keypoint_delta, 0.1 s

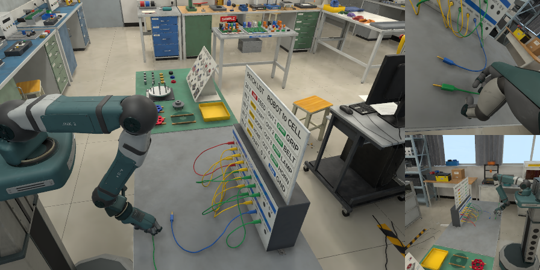R -193 862 579, 3 99 10, 97 0 -26, 13, tips 17 27 106, 17 67 107, 6 43 73. Base. Camera 889, 1 58 81, 100 -1 0

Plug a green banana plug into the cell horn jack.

R504511524501500499493500505t501504499i501496499m500500497 B500500500
